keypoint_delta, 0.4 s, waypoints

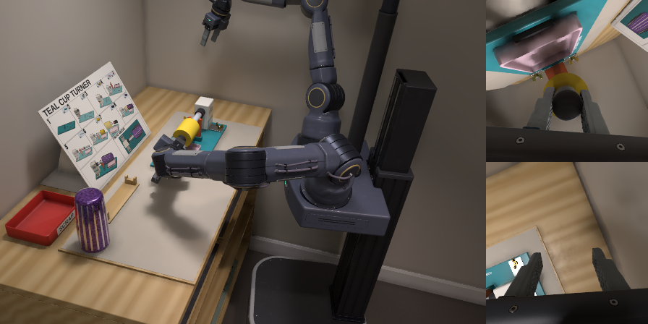R -84 590 1745, -29 94 18, 53 0 85, 60. L -148 792 1279, 4 31 95, -84 -50 20, 30. Base. Camera 892, 5 55 83, 100 -9 0

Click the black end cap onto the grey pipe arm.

R500500500 L503501508527516495477486506 B500500500
